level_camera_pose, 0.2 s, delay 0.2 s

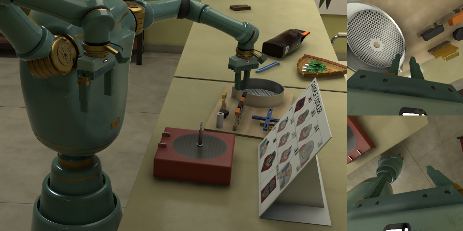R -167 587 1354, 0 100 0, -39 0 -92, 110. L 300 819 2070, 0 100 0, -87 0 -50, 26. Base. Camera 897, 2 42 91, 100 -5 0
R458647589500600500461500408110 L575705767500600500413500450026 B500500500

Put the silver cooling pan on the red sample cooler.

L575715768500600500414500450026
